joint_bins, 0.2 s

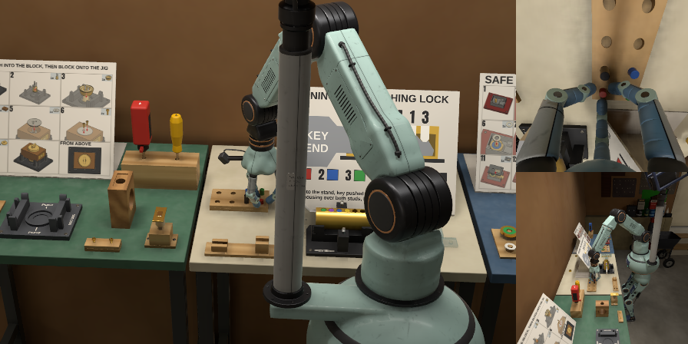R joints -33 45 98 -4 34 62, 435 289 30, 0 0 -100, 90 -44 0, 22, tips 0 -19 146, 17 9 146, -16 9 146. Torso joints 318. Base. Camera -1268 193 1163, 85 5 -53, 7 -100 1

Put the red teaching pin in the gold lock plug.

128 129 127 128 128 128 39 128 128 128 128 128 128 128 128 128 128 128 128 128
